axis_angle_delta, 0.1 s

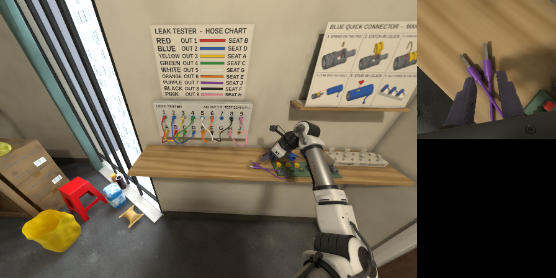R 766 -309 921, 36 38 -85, 72 -69 0, 27. Base. Camera 259 -5 1365, 84 -5 -54, -6 -100 0

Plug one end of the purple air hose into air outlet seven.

position: 0.1 0.6 -0.3; rotation: -0.02 -0.01 1.00 3.1
